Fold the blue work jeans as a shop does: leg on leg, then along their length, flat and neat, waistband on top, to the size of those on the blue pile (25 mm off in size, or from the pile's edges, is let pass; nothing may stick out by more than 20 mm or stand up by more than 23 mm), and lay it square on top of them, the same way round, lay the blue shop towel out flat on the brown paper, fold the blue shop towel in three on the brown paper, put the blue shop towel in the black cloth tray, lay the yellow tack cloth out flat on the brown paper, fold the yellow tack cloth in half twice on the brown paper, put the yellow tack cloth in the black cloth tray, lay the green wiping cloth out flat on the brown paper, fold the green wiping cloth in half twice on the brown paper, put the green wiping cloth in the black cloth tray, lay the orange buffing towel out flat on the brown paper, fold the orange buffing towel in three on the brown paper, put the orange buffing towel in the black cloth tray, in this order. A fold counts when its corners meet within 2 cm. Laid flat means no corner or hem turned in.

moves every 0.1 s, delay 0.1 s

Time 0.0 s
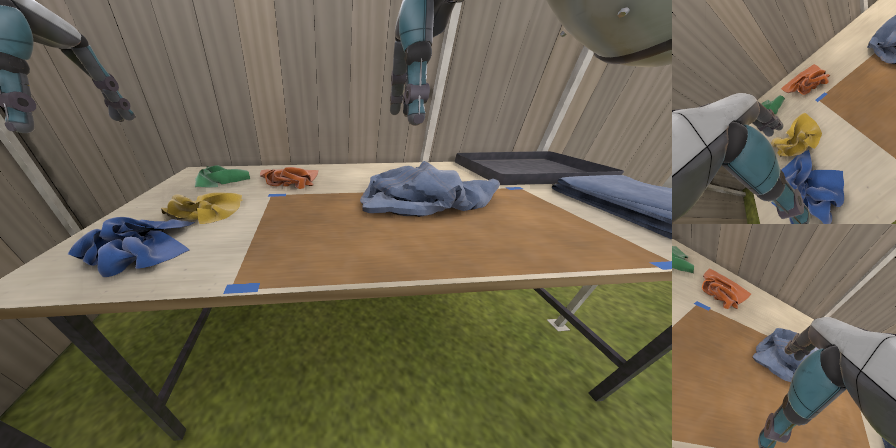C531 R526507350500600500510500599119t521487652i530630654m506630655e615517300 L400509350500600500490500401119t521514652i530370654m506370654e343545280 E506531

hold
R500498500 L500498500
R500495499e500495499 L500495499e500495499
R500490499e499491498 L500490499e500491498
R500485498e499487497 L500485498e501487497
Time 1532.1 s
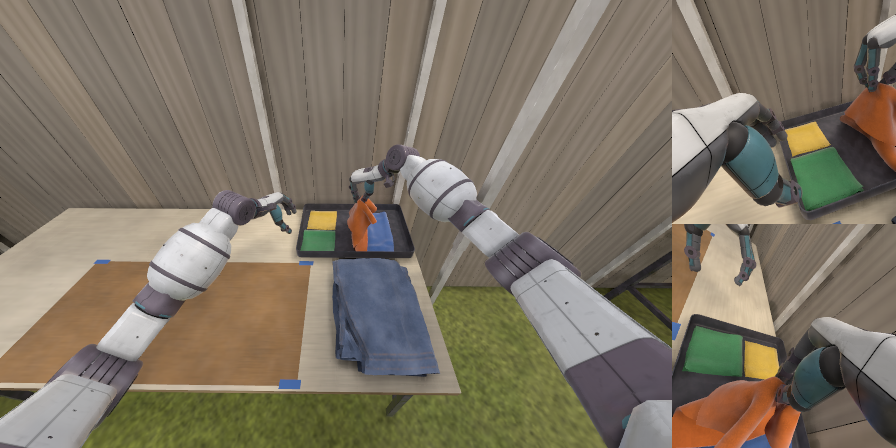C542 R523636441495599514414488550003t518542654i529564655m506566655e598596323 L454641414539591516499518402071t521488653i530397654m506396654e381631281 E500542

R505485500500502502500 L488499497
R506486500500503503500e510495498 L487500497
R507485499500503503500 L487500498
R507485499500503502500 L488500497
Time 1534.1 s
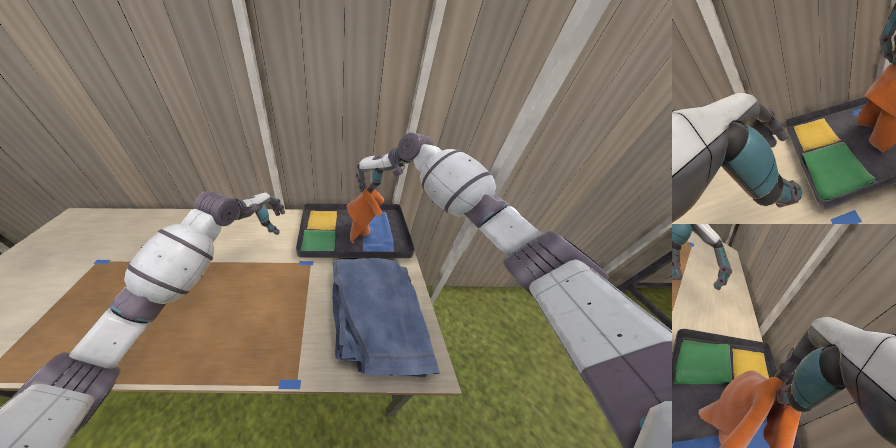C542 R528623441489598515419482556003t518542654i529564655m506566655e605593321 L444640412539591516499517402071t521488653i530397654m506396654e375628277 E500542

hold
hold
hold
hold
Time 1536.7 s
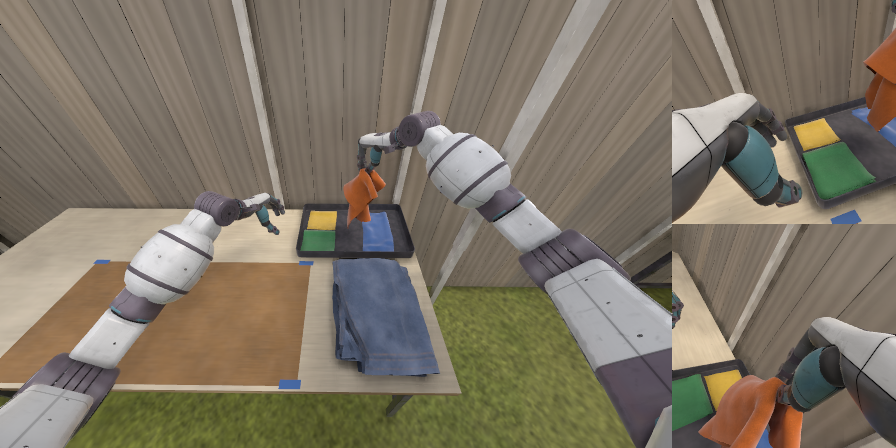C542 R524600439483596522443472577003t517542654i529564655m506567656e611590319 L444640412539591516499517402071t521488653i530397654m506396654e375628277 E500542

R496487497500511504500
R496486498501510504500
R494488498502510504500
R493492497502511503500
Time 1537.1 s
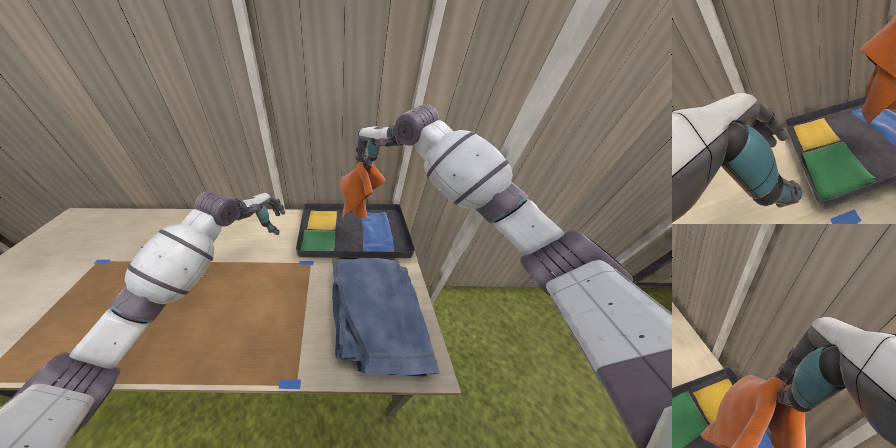C542 R522593439480595526458468585003t517542654i529563655m506567656e611590319 L444640412539591516499517402071t521488653i530397654m506396654e375628277 E500542

R493495497502511502500
R492495497502511502500
R492495496502511502500
R493495496502511502500
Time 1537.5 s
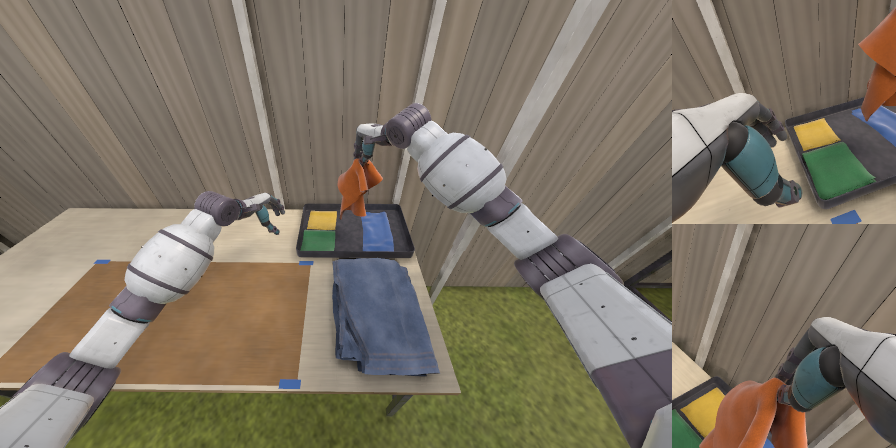C542 R519590438481593532474464590003t516542654i529563655m506567656e609593319 L444640412539591516499517402071t521488653i530397654m506396654e375628277 E500542

R493495497502511503500
R493495497502511503500
R492495497502511502500
R492496497502511502500
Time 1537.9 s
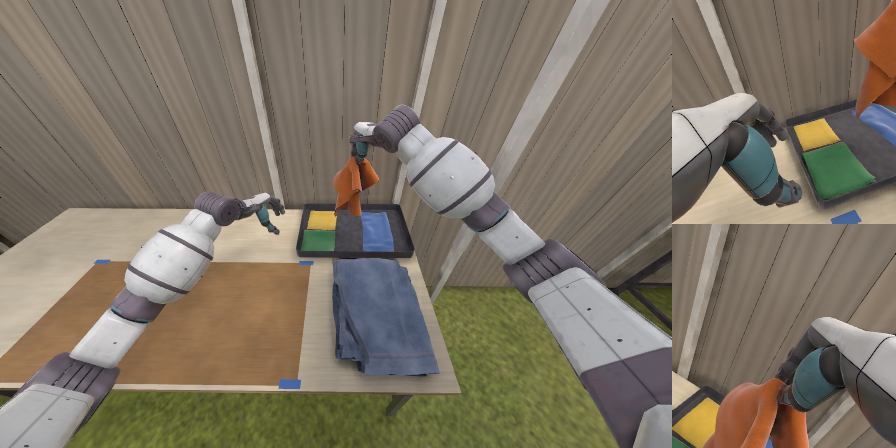C542 R516588436482591537491461592003t516542654i529563655m506567656e604597319 L444640412539591516499517402071t521488653i530397654m506396654e375628277 E500542

R492496496502511502500e488504505
R493496497502510501500
R496496498501507501500
R498498499
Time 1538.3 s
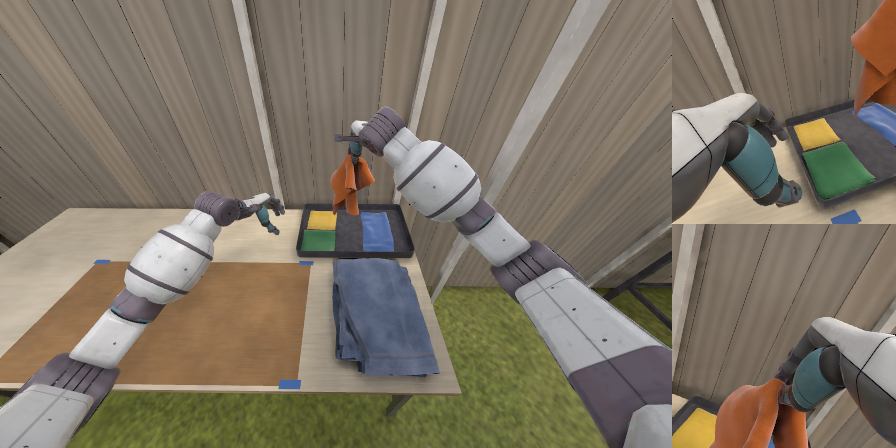C542 R513586435486589543507458590003t515543654i529563655m506567656e600599321 L444640412539591516499517402071t521488653i530397654m506396654e375628277 E500542

hold
R500501500500500499500
R500500500
hold
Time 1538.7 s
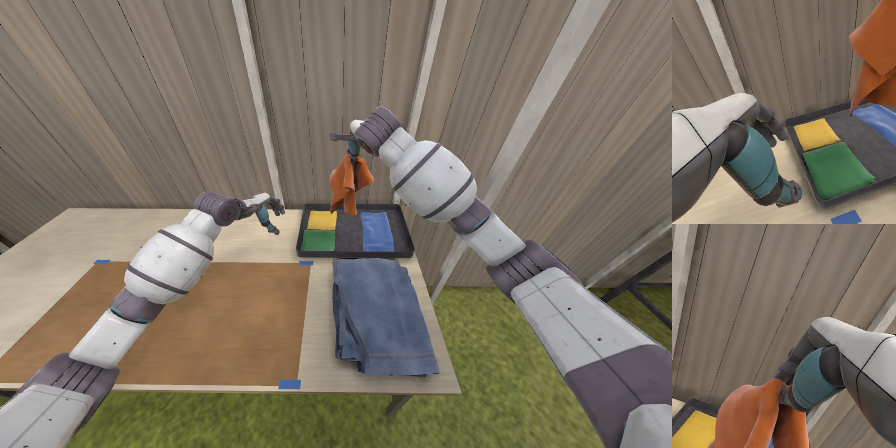C542 R512586435487589543509458590003t515543654i529563655m506567656e598599321 L444640412539591516499517402071t521488653i530397654m506396654e375628277 E500542

hold
hold
hold
hold
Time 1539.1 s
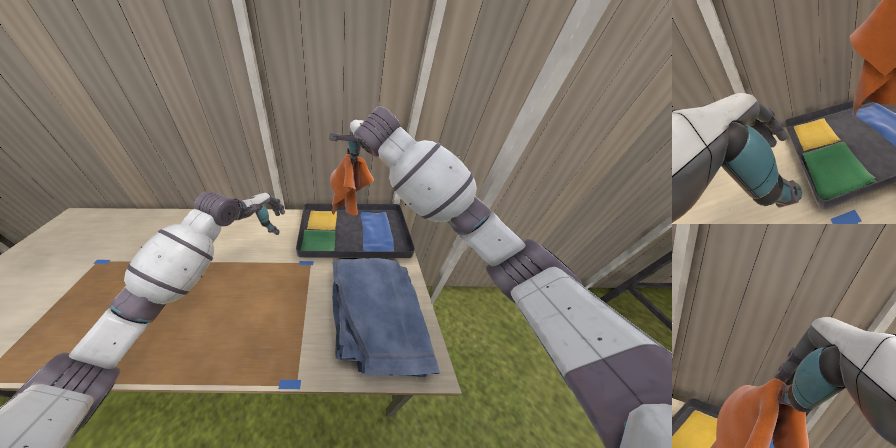C542 R512586435487589543509458590003t515543654i529563655m506567656e598599321 L444640412539591516499517402071t521488653i530397654m506396654e375628277 E500542

hold
hold
hold
hold
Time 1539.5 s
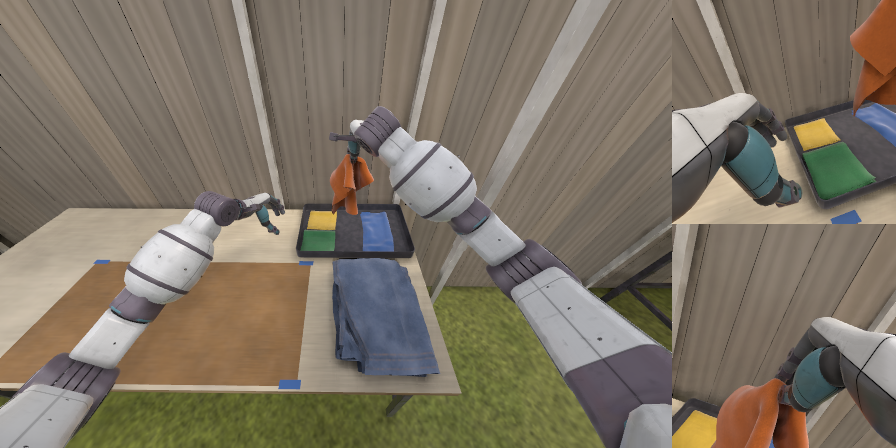C542 R512586435487589543509458590003t515543654i529563655m506567656e598599321 L444640412539591516499517402071t521488653i530397654m506396654e375628277 E500542

hold
hold
hold
hold
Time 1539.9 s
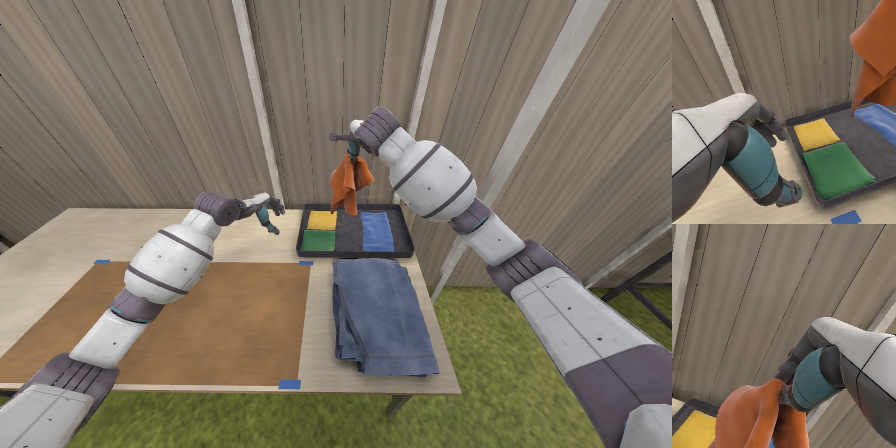C542 R512586435487589543509458590003t515543654i529563655m506567656e598599321 L444640412539591516499517402071t521488653i530397654m506396654e375628277 E500542

hold
hold
hold
hold
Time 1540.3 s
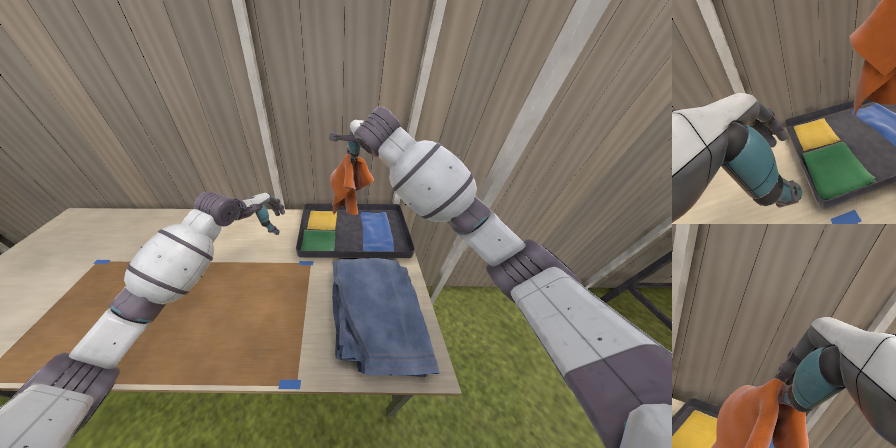C542 R512586435487589543509458590003t515543654i529563655m506567656e598599321 L444640412539591516499517402071t521488653i530397654m506396654e375628277 E500542

hold
hold
hold
hold
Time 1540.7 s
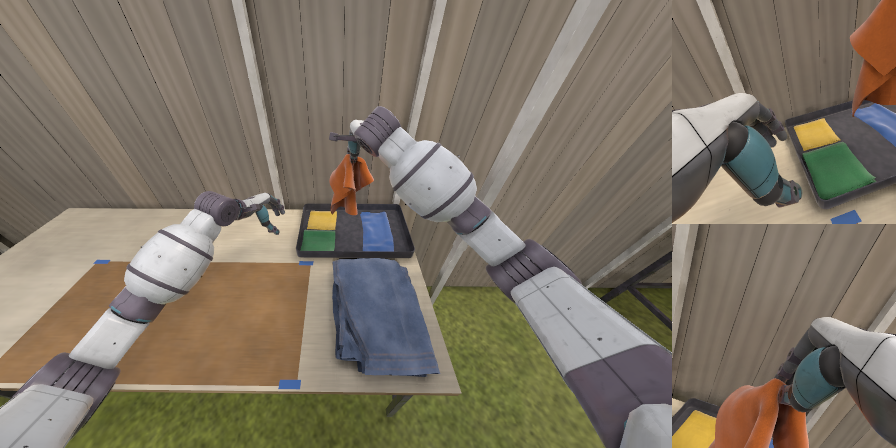C542 R512586435487589543509458590003t515543654i529563655m506567656e598599321 L444640412539591516499517402071t521488653i530397654m506396654e375628277 E500542

hold
hold
hold
hold
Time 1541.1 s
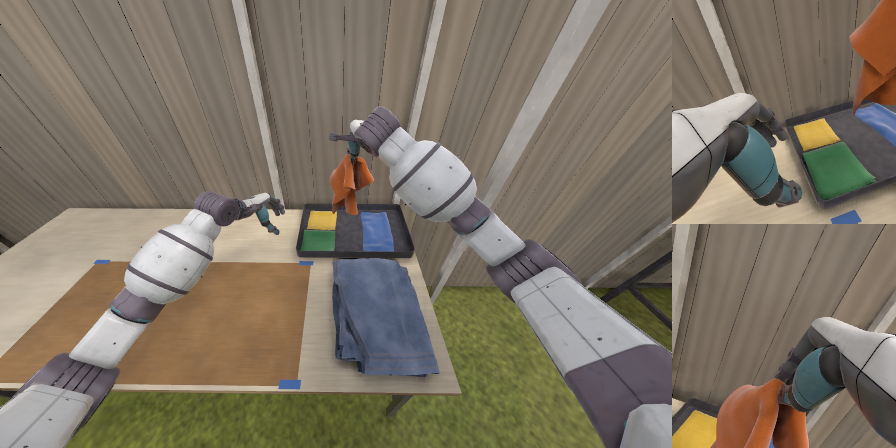C542 R512586435487589543509458590003t515543654i529563655m506567656e598599321 L444640412539591516499517402071t521488653i530397654m506396654e375628277 E500542

hold
hold
hold
hold
